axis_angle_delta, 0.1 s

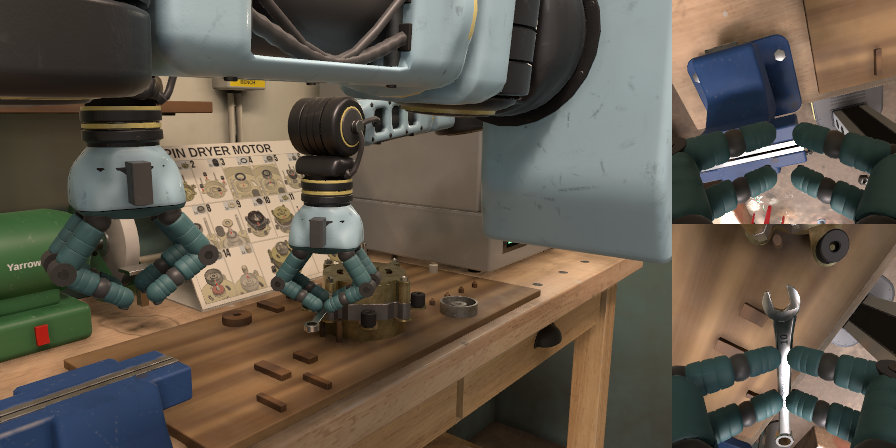R 336 78 85, 0 1 -100, -86 -50 -1, 3, tips 19 -9 109, 19 10 109, -19 9 109, -19 -9 109. L 304 339 163, 0 0 -100, -25 -97 0, 10, tips 19 13 109, 19 -13 109, -19 -13 109, -19 13 109. Base. Camera -135 573 318, 67 -72 -18, -74 -68 0

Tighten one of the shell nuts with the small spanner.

right position: 0.8 -4.2 2.4; rotation: -0.04 0.00 1.00 20.0; gripper: 0.0; thumb: 0.0 0.5 -0.4; index: 0.0 -0.9 -0.7; middle: 0.0 -0.9 -0.7; ring: 0.0 0.8 -0.6
left position: 0.0 0.0 0.0; rotation: 1.00 -0.01 0.09 0.1; gripper: 0.9; thumb: 0.0 0.0 0.0; index: 0.0 0.0 0.0; middle: 0.0 0.1 -0.1; ring: 0.0 -0.1 0.0
base: 0.0 0.0 0.0
